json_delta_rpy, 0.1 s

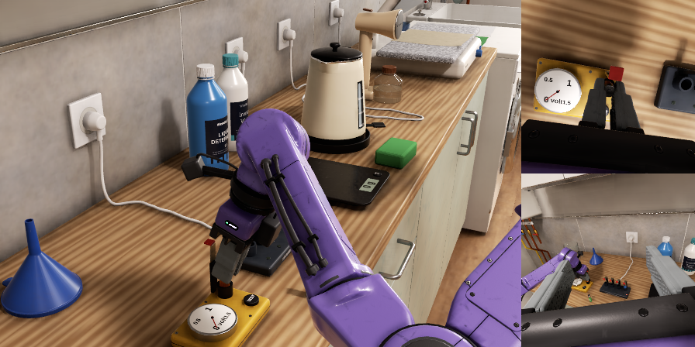R 376 92 450, 33 94 -7, 94 -33 4, 94. L 347 569 68, 24 24 -94, 71 -70 0, 12. Camera -328 744 528, 86 -29 -41, -32 -95 -1

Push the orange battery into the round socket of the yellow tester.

{"left": {"position": {"x": -0.1, "y": -0.1, "z": -1.6}, "rotation": {"roll": 0.0, "pitch": 0.0, "yaw": -0.5}, "grip": 0.00}}
